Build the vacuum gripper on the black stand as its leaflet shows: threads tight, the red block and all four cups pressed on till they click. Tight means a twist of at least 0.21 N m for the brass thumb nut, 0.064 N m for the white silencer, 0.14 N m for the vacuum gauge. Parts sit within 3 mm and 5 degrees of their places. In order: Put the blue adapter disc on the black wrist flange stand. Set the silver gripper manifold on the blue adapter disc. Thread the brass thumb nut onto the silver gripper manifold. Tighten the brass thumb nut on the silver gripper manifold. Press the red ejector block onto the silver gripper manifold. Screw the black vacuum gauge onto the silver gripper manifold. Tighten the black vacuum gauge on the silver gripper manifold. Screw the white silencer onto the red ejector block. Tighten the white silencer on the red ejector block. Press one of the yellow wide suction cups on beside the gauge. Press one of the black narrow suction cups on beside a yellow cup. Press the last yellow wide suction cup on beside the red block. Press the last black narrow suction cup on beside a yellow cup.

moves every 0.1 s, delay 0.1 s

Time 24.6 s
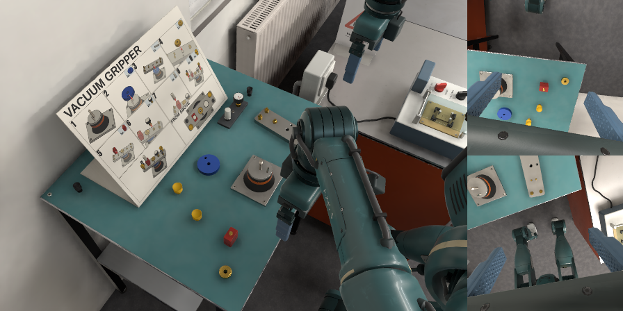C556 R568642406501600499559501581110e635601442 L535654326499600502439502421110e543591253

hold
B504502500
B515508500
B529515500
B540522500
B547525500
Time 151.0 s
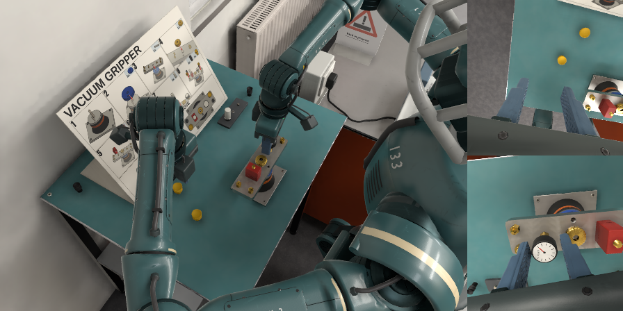C556 R529694393499600501492501400040e578622444 L476669346501600498554502584044e483628271

R500500499500449500500e500503501
R500500499500449500500
R500501499500449500500
R500501500500449500500
R500500500500449500500
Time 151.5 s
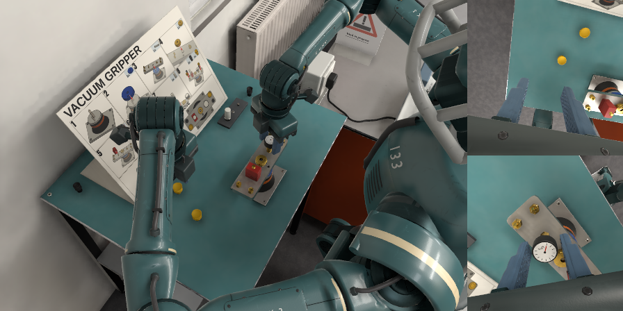C556 R527694393499600500577501436040e577625445 L476669346501600498554502584044e483628271

R500499500500449500500
R500500500500449500500e500501500
R500500500500448500500
R500500500500449500500
R500500501500449499500
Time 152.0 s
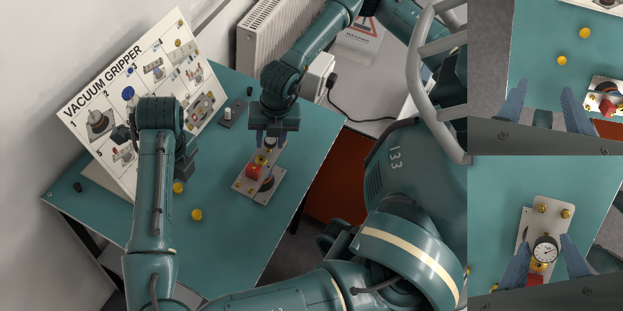C556 R525694393499600499596501527040e578627445 L476669346501600498554502584044e484628271

R500500501500449500500
R499500500500449500500
R500500500500449500500
R500500500500449500500e500500500
R500500500500449500500
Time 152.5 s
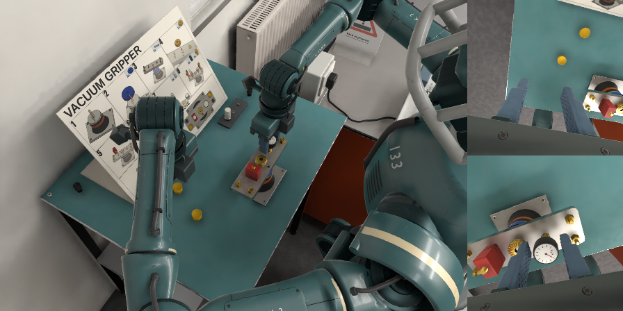C556 R524694391501600499534501594040e578629446 L476669346501600498554502584044e483628271

R500500500500448500500
R500500500500449500500
R500500500500455500500
R500500500500465500500
R500500500500478500500
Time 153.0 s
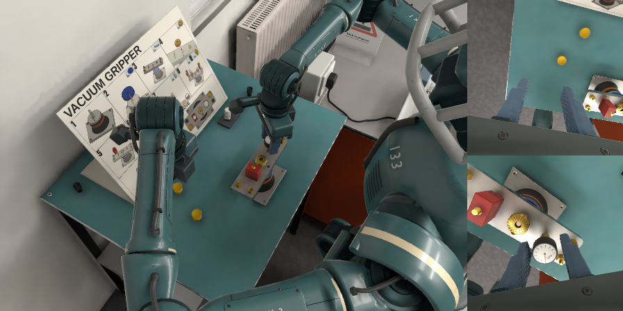C556 R526694389501600500451501587040e578631446 L476669346501600498554502584044e483628271

R500500500501490500500
hold
R500500500500500500500
R500500500500501500494
hold
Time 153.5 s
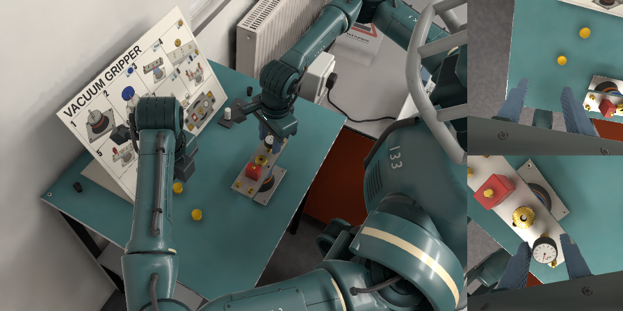C556 R526694389501600500444500583040e578631446 L476669346501600498554502584044e483628271

R500500500500500500494
R500500500500500500494
R500500500500500500494
hold
hold
R500500501500500500494
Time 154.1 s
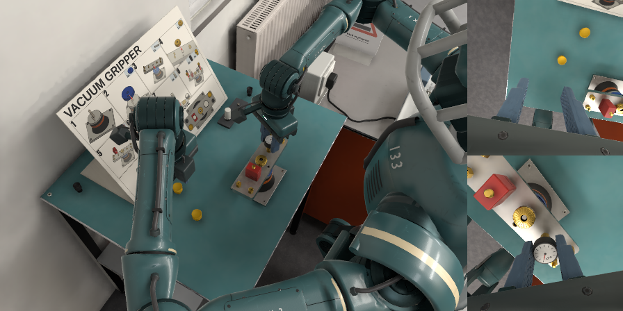C556 R526694389501600500444500583028e578631446 L476669346501600498554501584044e483628271

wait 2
R500500501500509500500
R500500501500518500500
R500500501500529500500e500494499
R500500500500538500500
R500500500500543500500
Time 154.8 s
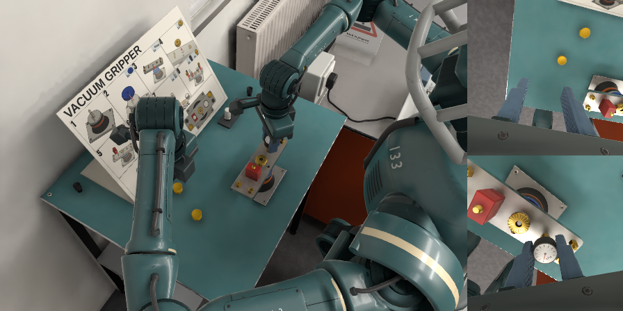C556 R525694389501600500481500598028e578630446 L476669346501600498554502584044e483628271

R500500500500543500500
R500500500500543500500
R500500500500543500500
R500500500500543500500
R500500500500543500500
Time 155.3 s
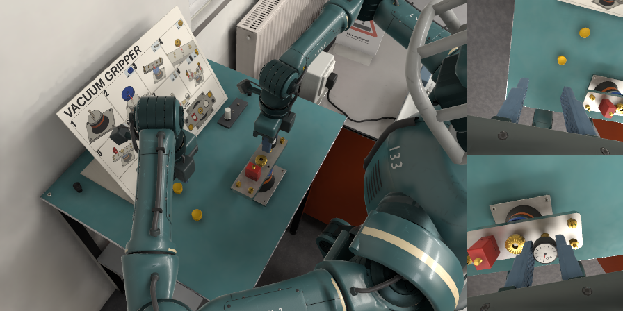C556 R524694392501600499565500576028e578629445 L476669346501600498554502584044e483628272

R500500500500543500500
R500501500500543500500e500494499
R500501499500543500500
R500501499500543500500
R500501499500543500500
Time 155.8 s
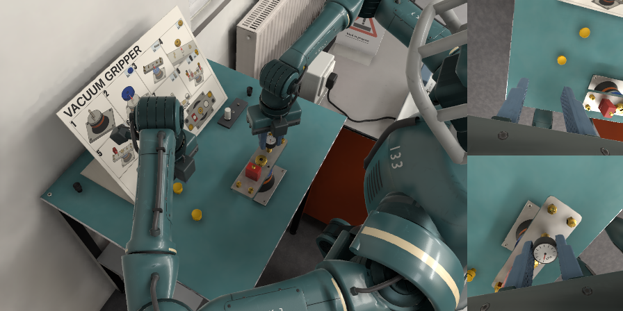C556 R525694393500600499599500514028e578627445 L476669346501600498554502584044e483628272

R500501499500543500500
R499501499500543500500
R499501499500541500500
R499501499500533500500
R499501499500523500500
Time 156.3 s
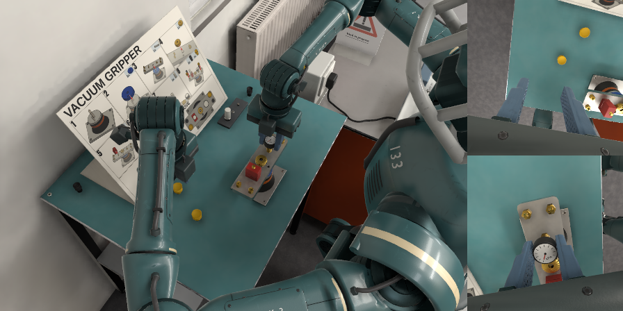C556 R527694394499600499580500440028e578626445 L476669346501600498554502584044e483628272

R499501499500512500500e499495498
hold
hold
R499501499500508500500
R498501499500518500500
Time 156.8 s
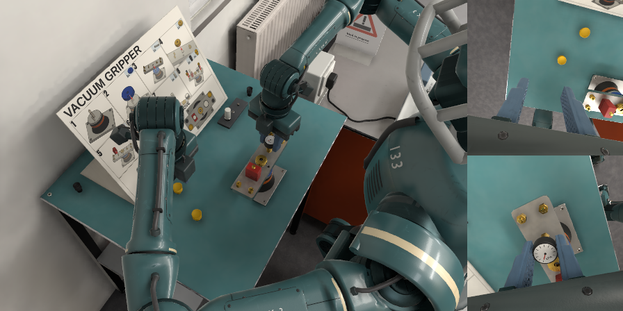C556 R527694394499600499572500431028e578624445 L476669346501600498554502584044e484628271

R499501499500529500500
R499501499500538500500
R499501499500542500500
R499501499500543500500
R499501499500543500500
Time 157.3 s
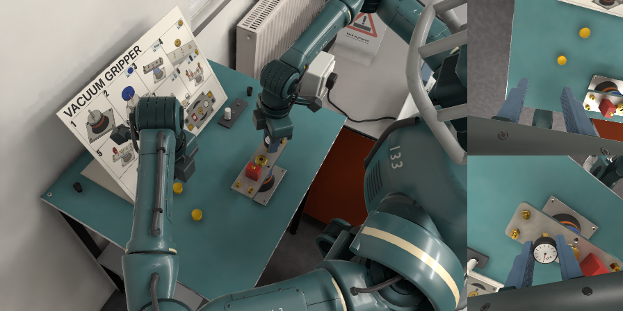C556 R529694393499600500512500401028e578623444 L476669346501600498554502584044e484628271

R499502500500543500500
R498502500500543500500
R498501500500542500500e499493497
R498501500500543500500
R499501500500544500500
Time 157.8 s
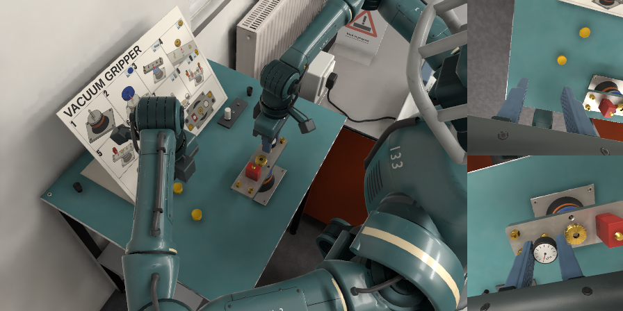C556 R529694391499600501431500428028e578620443 L476669346501600498554502584044e484628272

R499501500500543500500
R498501500500543500500
R499501500500542500500
R499501501500543500500
R499501501500543500500e499491496
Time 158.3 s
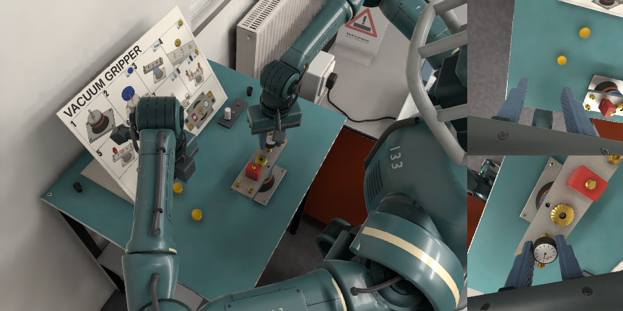C556 R528694389500600501400500492028e577618442 L476669346501600498554502584044e483628272

R499501500500541500500
R499501500500533500500
R499501501500523500500
R499501501500513500500
hold
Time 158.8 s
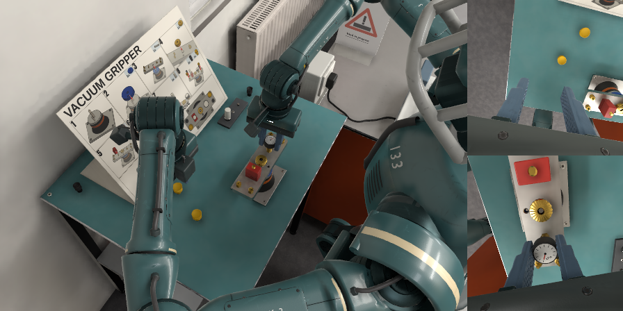C556 R527694389501600501410501544028e577615441 L476669346501600498554502584044e484628271

hold
R499501500500499500515
R499501500500499500511
R500501500
R501500500500500500500
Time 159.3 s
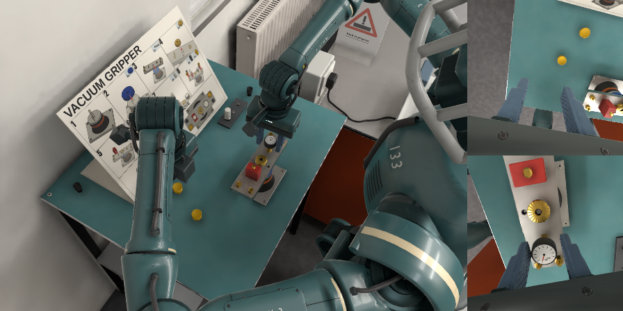C556 R527694389501600501410500544039e577615441 L476669346501600498554502584044e483628271

R501500500500498500500
R500500501500489500500
R500500500500478500500
R500499500500465500500
R500499500500454500500
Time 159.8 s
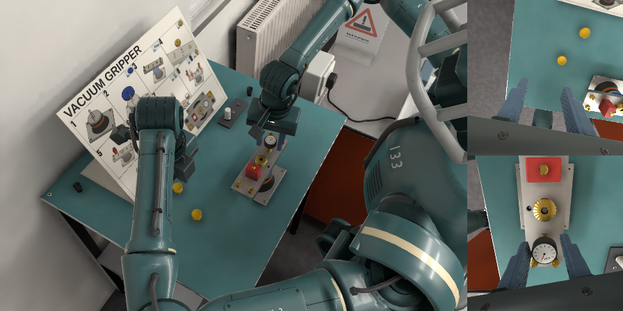C556 R528694389501600501400500505039e577616442 L476669346501600498554502584044e483628271

R500500500500449500500
R501500500500449500500
R500500500500449500500
R500500500500449500500e500504501
R499500500500449500500
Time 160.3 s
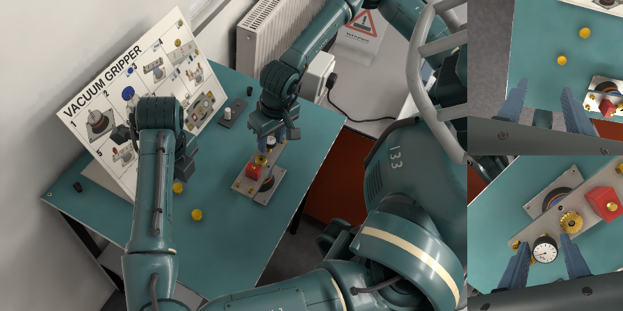C556 R529694391500600501431501428039e577620443 L476669346501600498554502584044e483628271

R500500500500448500500
R500500500500449500500
R500501500500449500500
R500501500500449500500
R500500501500448500500e501503502
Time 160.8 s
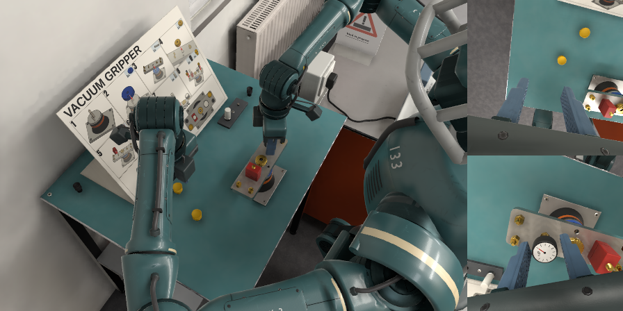C556 R528694393499600501520501402039e577624444 L476669346501600498554502584044e483628272

R500500500500448500500
R500500500500449500500
R500500500500449500500
R500500500500449500500
R500500500500449500500
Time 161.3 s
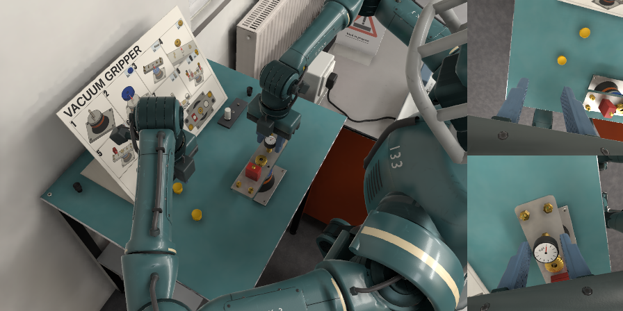C556 R526694394499600499592501460039e578626445 L476669346501600498554502584044e483628271

R500500500500448500500e500501500
R500500500500449500500
R500500500500449500500
R500500500500449500500
R500500500500448500500
